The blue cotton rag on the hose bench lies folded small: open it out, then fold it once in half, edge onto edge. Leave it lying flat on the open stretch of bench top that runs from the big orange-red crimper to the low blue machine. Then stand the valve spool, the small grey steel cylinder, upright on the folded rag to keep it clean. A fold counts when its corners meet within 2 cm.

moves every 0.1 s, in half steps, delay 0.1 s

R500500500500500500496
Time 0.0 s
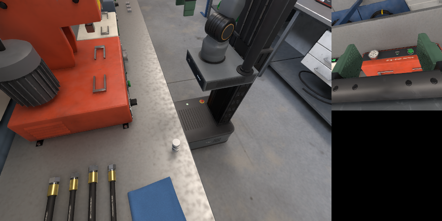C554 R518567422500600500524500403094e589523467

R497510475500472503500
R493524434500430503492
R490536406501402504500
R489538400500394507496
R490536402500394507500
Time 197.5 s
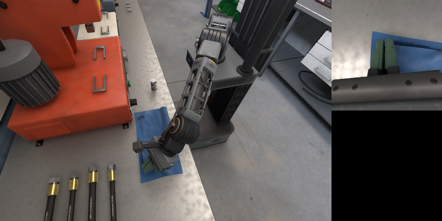C554 R484639289440573467452500588002e542580382

R487506495495502511500
R492502496496502505500
hold
hold
hold
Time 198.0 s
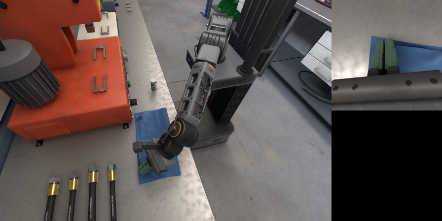C554 R482640289437569466453500588002e542582382

hold
R500502503
hold
R498504501
hold
R500504500
R500502500
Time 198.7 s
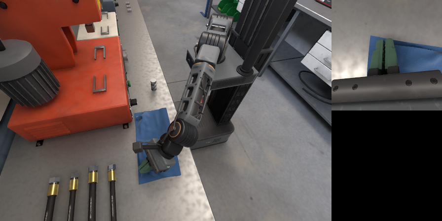C554 R481641289437570466453500588002e542582382

R500504500
hold
R500502500
R500502500
R500504500
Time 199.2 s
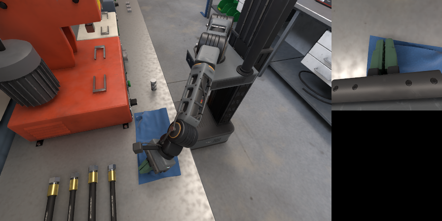C554 R481641289437570466453500588002e542583382

R500504500
R500504500
hold
R498504501
hold
R500500500
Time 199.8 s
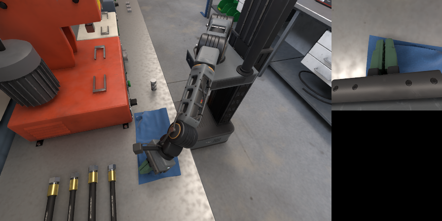C554 R481642289437570466453500588002e542583381

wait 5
R500500500500500500528
hold
hold
hold
hold
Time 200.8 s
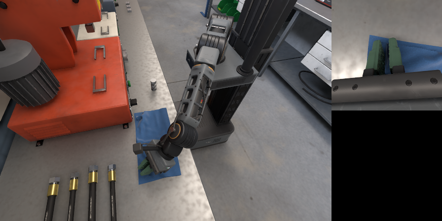C554 R481642289437570466453500588021e542583381

hold
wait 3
R498500501500500500504
R499502498
R499500498500500500508
R499500496
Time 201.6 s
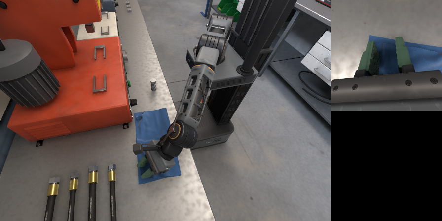C554 R481642288437570466453500588030e542584381

hold
hold
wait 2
R499500498
hold
hold
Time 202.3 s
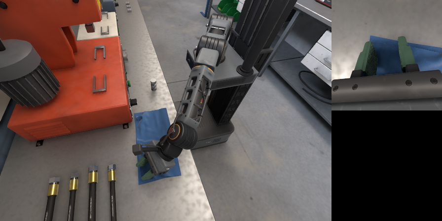C554 R481642288437570466453500588038e542585381

hold
R501484502
R505468507500500500512
R507468531504498495500
R510482559506498488527
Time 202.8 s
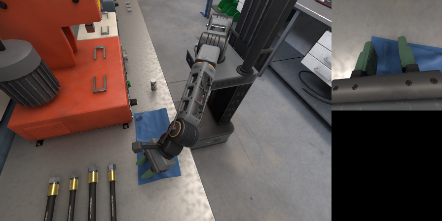C554 R482638289437570466453500588038e542582382

R512490580508498484500
R513496588510496483540
R514498593510496483500
R512500587510496483500
R507500556
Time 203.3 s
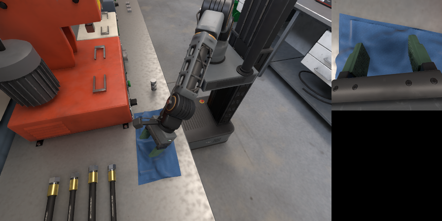C554 R485636311448580470450500587072e542557392

hold
hold
hold
R495498465498498504480
R491498428494496509460
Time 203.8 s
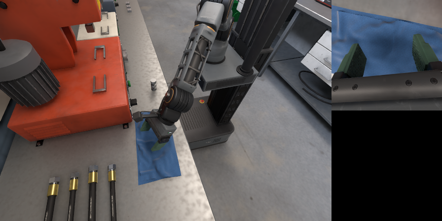C554 R486636315451582471449500586080e542552396

R491500411492496513500
R491498414490496514460
R491498421491496511460
R491504428492496510464
R495516447
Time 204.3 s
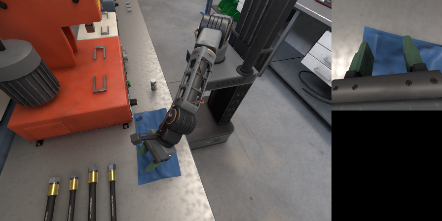C554 R483636293444575464446500584047e541570386

R500524468498498504500
R500518486
hold
hold
hold
hold
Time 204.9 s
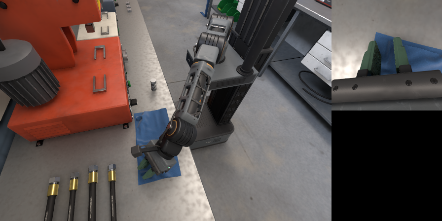C554 R483640287442573463445500584025e541583382

R499502498
hold
R500504500
hold
R500504500
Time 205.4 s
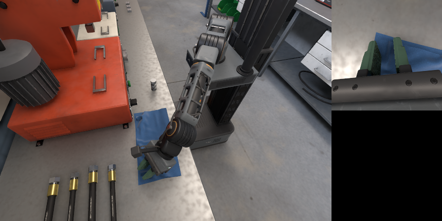C554 R483640286442573462445500584025e541583382

R500504500
R500504500
R500502500
R500504500
R500504500
